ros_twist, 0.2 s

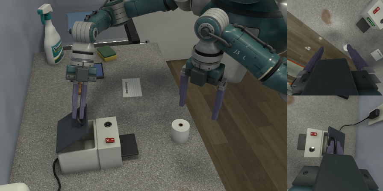R 440 -298 1090, 48 19 -86, 70 -68 24, 8. L 294 -2 1156, 0 0 -100, 0 -100 0, 80. Camera 838 197 1647, -64 -44 -63, -56 83 0

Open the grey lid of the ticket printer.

right_twist: {linear: {x: 0.033, y: -0.033, z: 0.036}, angular: {x: 0.00, y: 0.00, z: 0.00}}
right_gripper: {position: 0.006}
left_twist: {linear: {x: 0.000, y: 0.000, z: 0.000}, angular: {x: 0.00, y: 0.00, z: 0.00}}
left_gripper: {position: 0.080}
